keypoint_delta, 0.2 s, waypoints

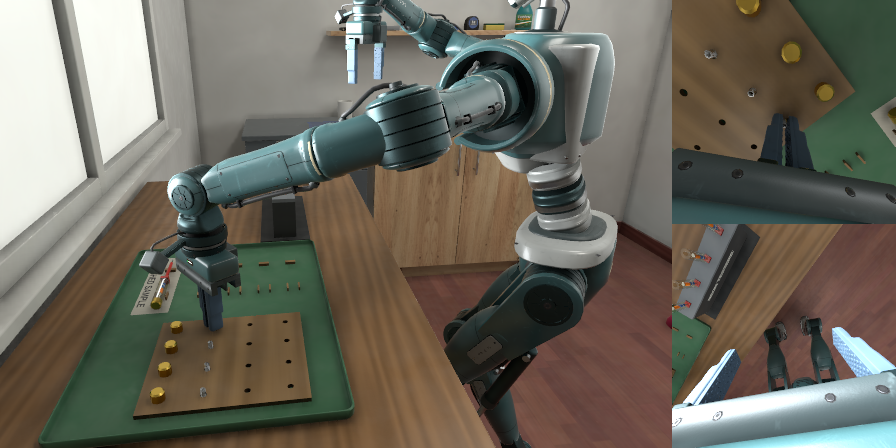R 71 111 1210, 0 100 0, 55 0 84, 110. L -190 416 637, 0 100 0, -67 0 75, 6. Base. Camera 442, 0 38 93, 100 0 0

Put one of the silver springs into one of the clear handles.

L500498499504500498496500506 B500500500
